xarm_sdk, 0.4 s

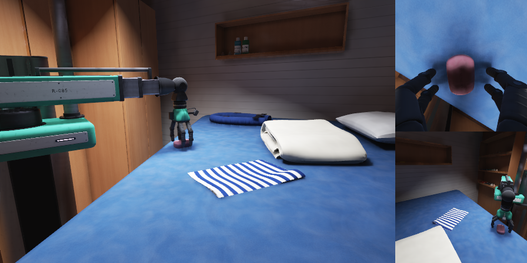R 78 589 31, 0 0 -100, 100 -6 0, 95, tips 18 -55 147, 18 56 147, -18 55 146, -18 -55 147. Camera 1011 84 298, -82 53 -21, 54 84 -2
arm.set_servo_cartesian([77.7, 588.8, 30.8, 179.9, 0.0, 86.3])
arm.set_gripper_position(639)
arm.move_thumb(18.5, -55.2, 146.6)
arm.move_index(18.4, 55.6, 146.9)
arm.move_middle(-18.4, 55.1, 146.4)
arm.move_ring(-18.4, -55.0, 146.9)

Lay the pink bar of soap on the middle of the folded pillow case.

arm.set_servo_cartesian([77.6, 588.9, 19.1, 179.9, 0.0, 86.3])
arm.set_gripper_position(642)
arm.move_thumb(18.5, -55.7, 146.5)
arm.move_index(18.4, 55.9, 146.8)
arm.move_middle(-18.4, 56.0, 146.9)
arm.move_ring(-18.4, -55.6, 146.7)
